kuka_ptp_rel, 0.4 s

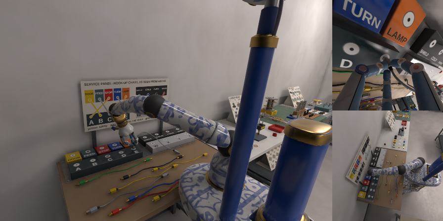R joints -49 64 -46 64 20 71 103, 598 169 84, 1 -39 -92, 0 -92 39, 12, tips 0 -8 145, 15 8 146, -16 7 146. Torso joints 577. Base. Camera -285 596 611, 76 -58 -30, -59 -81 6

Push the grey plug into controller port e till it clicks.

PTP_REL {A1 2.53, A2 -3.59, A3 2.10, A4 3.15, A5 3.01, A6 -2.10, A7 -3.34}
GRIP(22.4)
SET_thumb({thumb_x 0.0, thumb_y -8.8, thumb_z 0.9})
SET_index({index_x -0.4, index_y 0.2, index_z 0.6})
SET_middle({middle_x 0.3, middle_y 1.4, middle_z 0.7})
